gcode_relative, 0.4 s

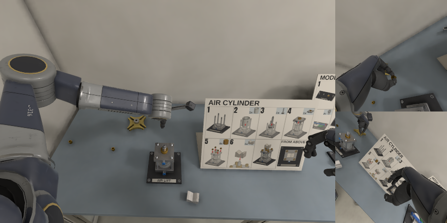R 402 -293 290, -1 0 -100, 87 50 0, 34, tips 15 22 125, 23 71 125, 6 71 125, -10 41 66, -21 39 60. L 546 163 138, 1 0 -100, -91 -41 -1, 2, tips 15 -34 124, 16 -56 126, 6 -45 63, -10 -42 56, -22 -41 51. Base. Head 15 45. Camera 112 20 667, 68 18 -71, 26 -97 0

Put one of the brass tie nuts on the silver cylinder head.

T1 G91 G1 X0.0 Y0.0 Z0.0 A0.0 B0.0 C0.0 S34.1
T2 G91 G1 X-72.9 Y-6.9 Z25.4 A-0.1 B0.0 C3.1 S0.0
